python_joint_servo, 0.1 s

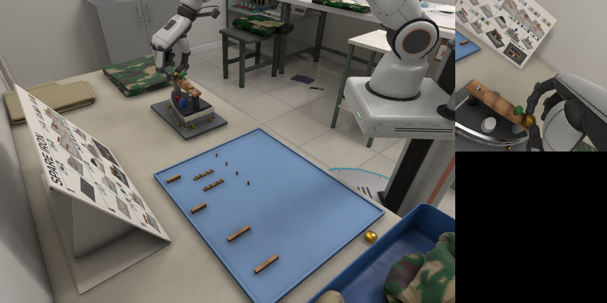R joints 8 42 71 23 56 -84, 801 7 131, 0 0 -100, 76 65 0, 3, tips 14 49 154, 35 82 157, 9 63 98, -14 59 88, -31 58 79. Torso joints 466. Base. Camera 537 955 551, 7 -79 -61, -100 -8 -2
arm.servo_j([0.146, 0.726, 1.238, 0.401, 0.971, -1.474])
arm.gripper.move(0.003)
arm.move_thumb(0.014, 0.049, 0.154)
arm.move_index(0.035, 0.082, 0.157)
arm.move_middle(0.009, 0.063, 0.098)
arm.move_ring(-0.014, 0.059, 0.088)
arm.move_little(-0.031, 0.058, 0.079)
torso.move(0.466)
base.move(0.000, 0.000, 0.000)

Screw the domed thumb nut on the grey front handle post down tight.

arm.servo_j([0.146, 0.726, 1.241, 0.403, 0.970, -1.475])
arm.gripper.move(0.000)
arm.move_thumb(0.024, 0.052, 0.152)
arm.move_index(0.029, 0.078, 0.154)
arm.move_middle(0.009, 0.063, 0.099)
arm.move_ring(-0.014, 0.059, 0.087)
arm.move_little(-0.030, 0.058, 0.080)
